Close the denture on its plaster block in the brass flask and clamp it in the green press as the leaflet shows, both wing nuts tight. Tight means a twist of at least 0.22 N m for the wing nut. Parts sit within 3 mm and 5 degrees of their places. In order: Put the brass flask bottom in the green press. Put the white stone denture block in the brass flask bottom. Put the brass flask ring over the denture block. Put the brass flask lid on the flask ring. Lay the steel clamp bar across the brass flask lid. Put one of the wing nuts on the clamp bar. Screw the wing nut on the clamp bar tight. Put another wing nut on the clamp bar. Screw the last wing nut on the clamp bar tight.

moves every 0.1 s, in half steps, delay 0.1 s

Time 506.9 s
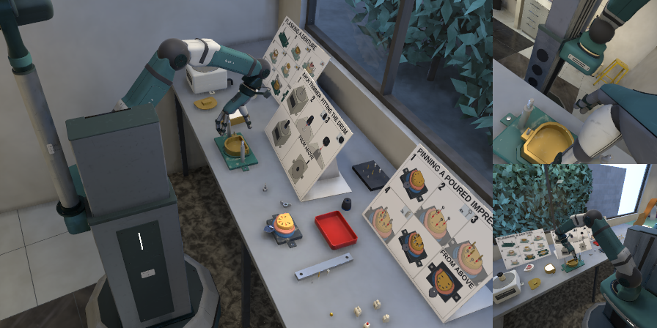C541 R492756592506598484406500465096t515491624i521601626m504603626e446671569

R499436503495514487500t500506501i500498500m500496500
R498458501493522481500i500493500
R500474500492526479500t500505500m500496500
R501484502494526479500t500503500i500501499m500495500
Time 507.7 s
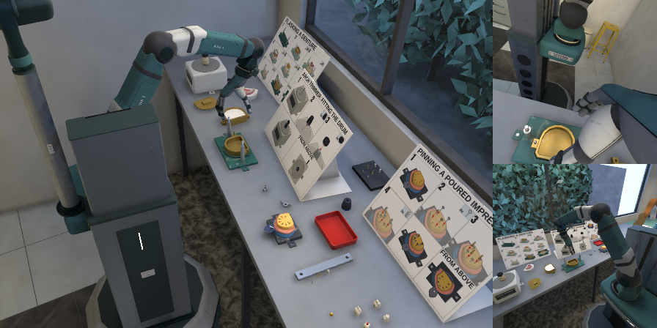C541 R493741593525592470403525496078t515501625i521593626m504595625e437663564

R503494501497528480500t500496499i500501500m500500499
R503494501499530479500t500507500i500494500m500497500
R503494501499530481500t500495499i500504499m500501500
R504496500500530483500i500503499
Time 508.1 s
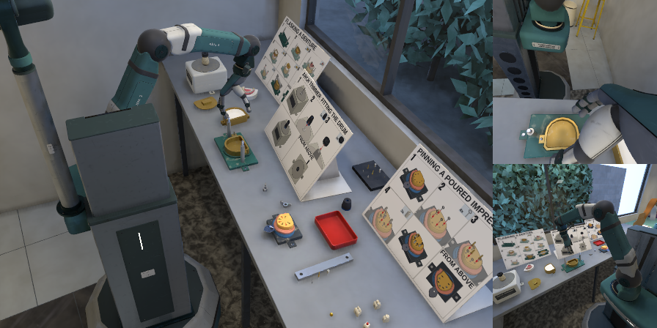C541 R493739593532587462410540517072t515504625i521590626m504593625e434660562

R505498502500530483500t500495499
R503496501500530483500m500501500
R503496501502530482500
R504496500503532484500
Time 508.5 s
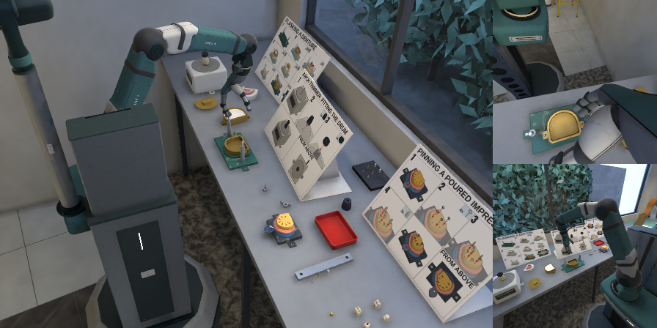C541 R494739593533583455422551536080t515500624i521595625m504594625e431659560

R504496500503532484500
R504498500503532486500
R503498501505532485500
R504498500505532485500
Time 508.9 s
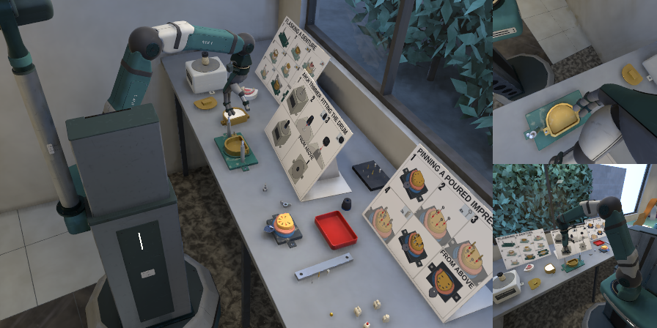C541 R495738593530580449440558555080t515500624i521595625m504594625e429657558

R504498500506530487500
R504500500506530487500
R504500500508532486500
R507498502508532486500
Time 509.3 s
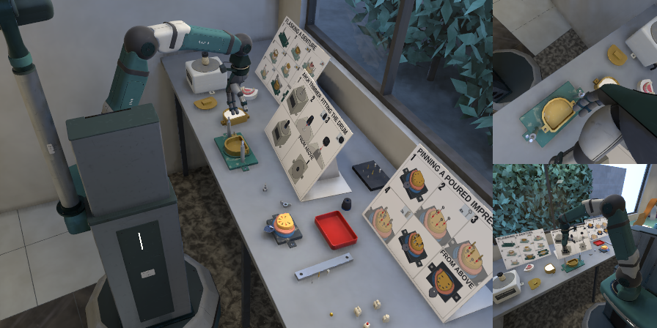C541 R496738593526580445461560569080t515499624i521595625m504594625e426655556

R507498502508532488500
R507500502508532488500
R506500500509532490500
R506500500509532490500
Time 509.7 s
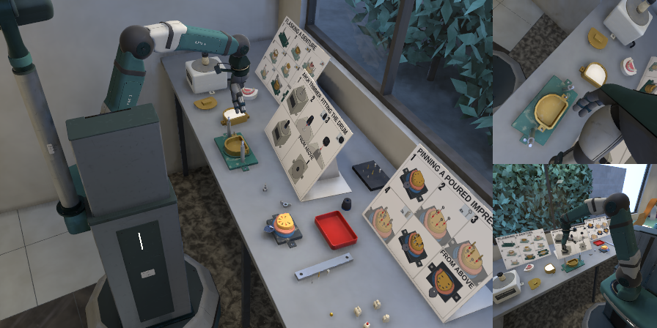C541 R497738594519581445485558580080t515499624i521595625m504594625e423654554

R506500500511532489500
R506500498511532489500
R507500497512532491500
R508500499512532491500
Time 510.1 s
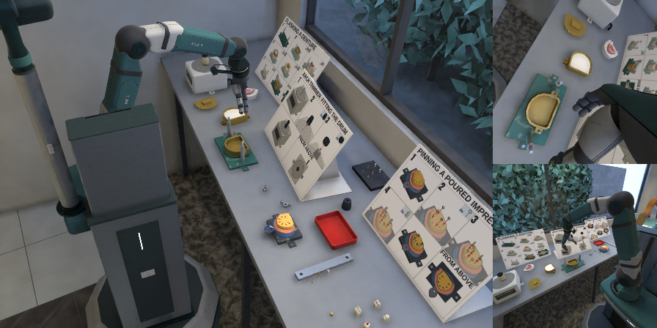C541 R498738593512584448510551585080t515499624i521595625m504594625e421653552

R508502499512532491500
R507502497514532491500
R505500496514530491500
R505500496514530492500
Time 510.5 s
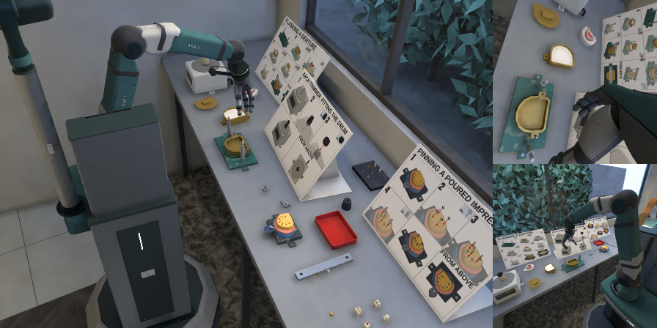C541 R500738593505589454534541584080t515499624i521595625m504594625e419652550

R507502495514532492500
R507502495514530492500
R507502495517530494500
R507504495517530494500
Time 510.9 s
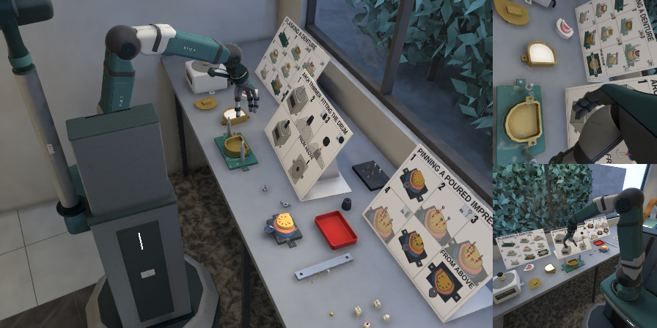C541 R501739592500593464555530578080t515499624i521595625m504594625e416651547

R509504495517530494500
R509506495517530494500
R509506495519530493500
R508504493519530493500
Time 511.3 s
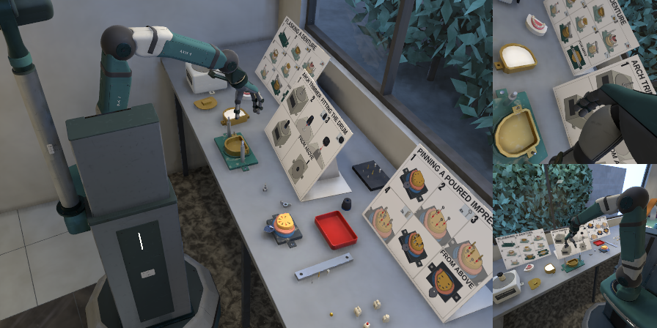C541 R503740592498597477573517566080t515499624i521595625m504594625e413650545

R506506493519528495500
R506508493519528495500
R509508495519526495500
R507506495517522494500
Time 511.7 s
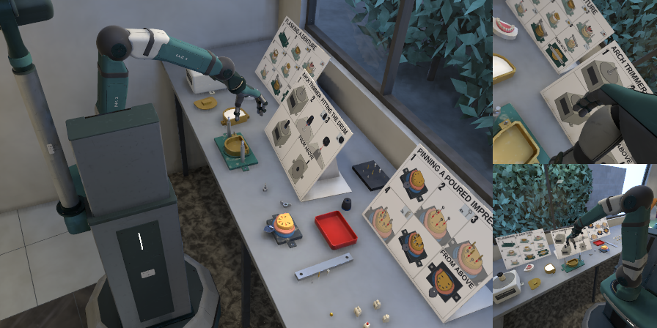C541 R504742591498600492586506550080t515499624i521595625m504594625e411649543

R504504494513516495500
R501502497
hold
R500500500500500500500
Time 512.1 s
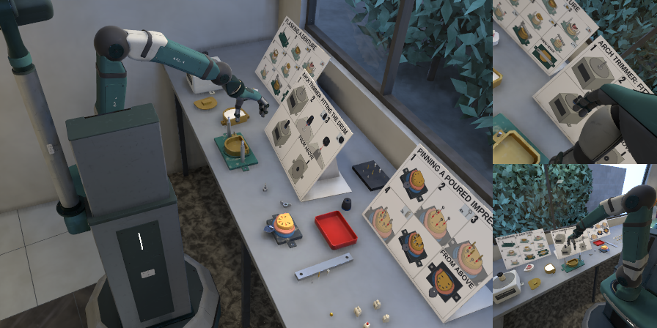C541 R505743591500600500591500542080t515499624i521595625m504594625e409649543

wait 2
B505500500
B515500500
B526500500
B536500500
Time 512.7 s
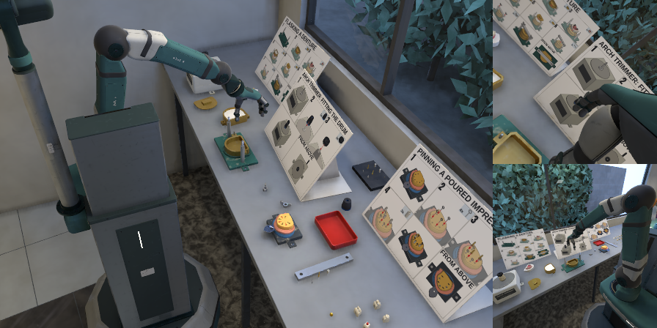C541 R504742593500600500591500542080t515499624i521595625m504594625e408649545

B545500500
B552500499
B558500499
B563500500
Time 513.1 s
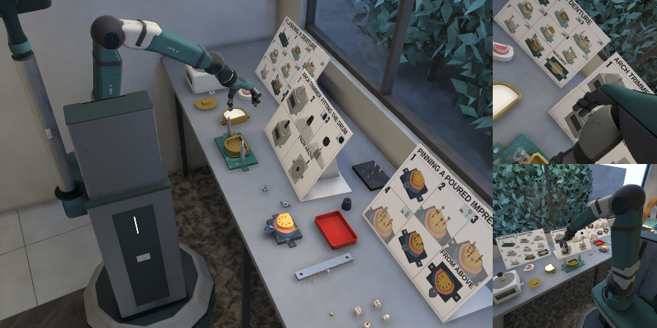C541 R497742611500600500591500542080t515499624i521595625m504594625e401649563

B566500500
B567500500
B566500500
B563500500
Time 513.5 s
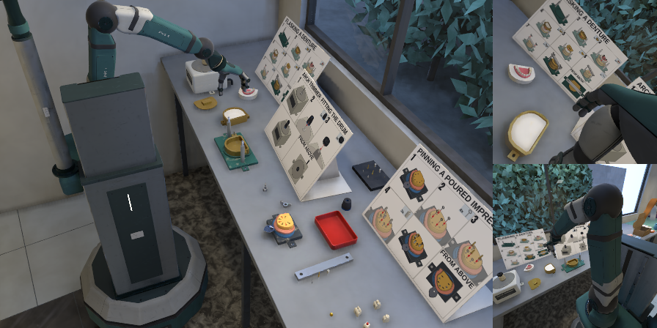C541 R487742637500600500591500542080t515499624i521595625m504594625e391649589

B559500499
B554500499
B547500500
B538500500
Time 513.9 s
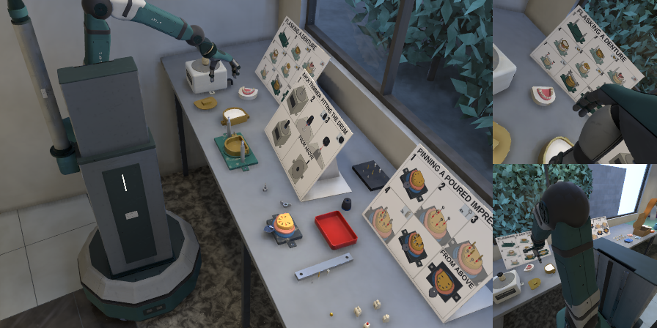C541 R477742661500600500591500542080t515499624i521595625m504594625e381649613

B528500500
B517500500
hold
hold
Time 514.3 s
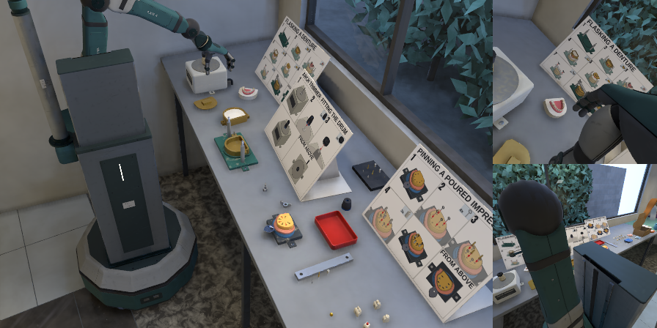C541 R472743674500600500591500542080t515499624i521595625m504594625e377649625

hold
hold
hold
hold
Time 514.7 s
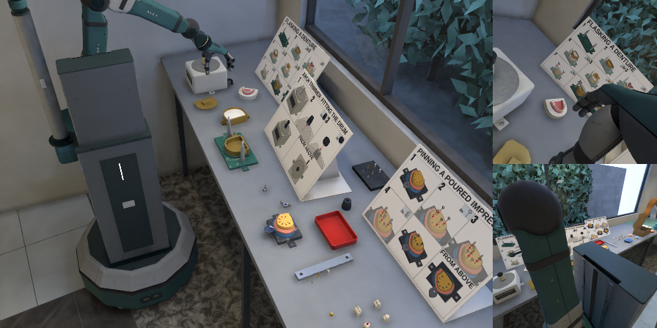C541 R472742674500600500591500542080t515499624i521595625m504594625e377649625

R514502508t500505500i500495500m500495500
R530504517t500510501i500493501m500497500
R548510525500498500500t500504500i500496500m500496500
R559516531t500512500i500492500m500496500
